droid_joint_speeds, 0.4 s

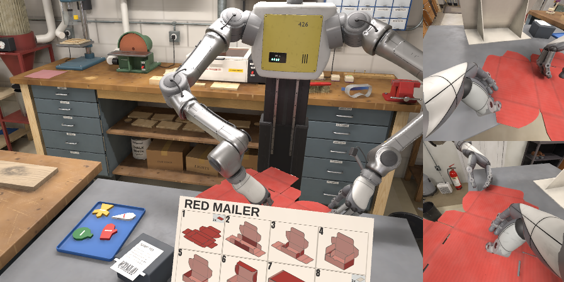R joints 52 34 -71 83 92 -53 -2, 559 -48 873, -52 7 -85, 49 84 -23, 27, tips 15 29 134, 25 72 135, 7 72 135, -11 75 132. L joints 43 60 -90 102 21 -15 106, 552 183 873, -21 -58 -79, -97 7 21, 27, tips 15 -29 134, 25 -72 135, 6 -72 135, -12 -74 132. Torso joints 881. Base. Camera 1538 18 1568, -88 -21 -43, -23 97 -1

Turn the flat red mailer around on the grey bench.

[0.00, 0.01, 0.00, 0.01, 0.00, 0.00, 0.01, 0.75, 0.000, 0.000, 0.000, 0.000, 0.000, 0.000, 0.000, 0.000, 0.000, 0.001, -0.003, 0.000, 0.51, -0.30, -0.42, -0.56, 0.54, 0.32, -0.13, 0.74, 0.000, 0.000, 0.000, 0.000, 0.000, 0.000, 0.000, 0.000, 0.000, 0.001, 0.002, -0.001, -0.001, 0.000, 0.000, 0.000]
